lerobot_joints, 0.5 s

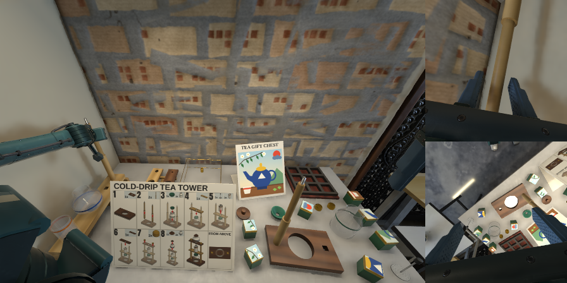R joints 106 44 -70 108 -67 115 -108, 376 -180 504, 0 0 -100, 0 100 0, 110. L joints 99 98 -115 86 27 -42 80, 409 762 306, 50 71 -50, -82 58 0, 41. Torso joints 490. Base. Head 27 33. Camera 108 41 677, 74 38 -55, 46 -89 0
{"right_j1.pos": 106.3, "right_j2.pos": 43.7, "right_j3.pos": -69.7, "right_j4.pos": 108.5, "right_j5.pos": -66.9, "right_j6.pos": 115.1, "right_j7.pos": -107.9, "right_grip.pos": 100, "left_j1.pos": 99.4, "left_j2.pos": 97.9, "left_j3.pos": -115.1, "left_j4.pos": 86.3, "left_j5.pos": 27.1, "left_j6.pos": -42.4, "left_j7.pos": 80.3, "left_grip.pos": 37, "t1.pos": 489.6, "forward.pos": 0.0, "left.pos": 0.0, "turn_left.pos": 0.0, "pan.pos": 27.1, "tilt.pos": 33.3}

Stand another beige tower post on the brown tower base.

{"right_j1.pos": 106.3, "right_j2.pos": 43.7, "right_j3.pos": -69.7, "right_j4.pos": 108.5, "right_j5.pos": -66.9, "right_j6.pos": 115.1, "right_j7.pos": -107.9, "right_grip.pos": 100, "left_j1.pos": 99.4, "left_j2.pos": 98.0, "left_j3.pos": -115.1, "left_j4.pos": 86.3, "left_j5.pos": 27.1, "left_j6.pos": -42.4, "left_j7.pos": 80.3, "left_grip.pos": 1, "t1.pos": 489.6, "forward.pos": -0.1, "left.pos": 0.0, "turn_left.pos": 0.0, "pan.pos": 27.1, "tilt.pos": 33.3}
